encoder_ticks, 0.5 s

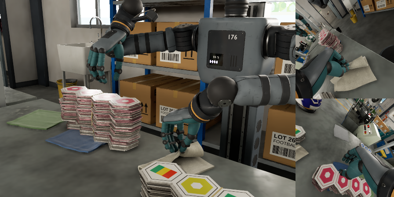R joints 73 55 -45 124 63 -105 58, 434 -198 216, 0 0 -100, 100 -9 -1, 30, tips 15 25 124, 21 69 126, 4 69 125, -12 70 122, -27 72 109. L joints 73 40 -83 94 116 -60 -62, 395 24 56, -3 -15 -99, 24 96 -15, 0, tips 15 -38 124, 22 -52 126, 2 -50 125, -13 -47 122, -28 -49 109. Torso joints 653. Camera 960 382 369, -74 -62 -27, -64 77 0
2884,2670,1530,3454,2766,854,2710,30,15,25,124,21,69,126,4,69,125,-12,70,122,-27,72,109,2878,2501,1106,3116,3366,1361,1339,0,15,-38,124,22,-52,126,2,-50,125,-13,-47,122,-28,-49,109,653

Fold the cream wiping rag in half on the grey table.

2884,2670,1530,3455,2766,854,2710,30,15,24,125,21,69,126,4,69,125,-12,70,122,-27,72,110,2830,2521,1124,3058,3392,1340,1241,0,20,-77,103,19,-29,115,5,-40,119,-13,-48,122,-28,-50,109,653
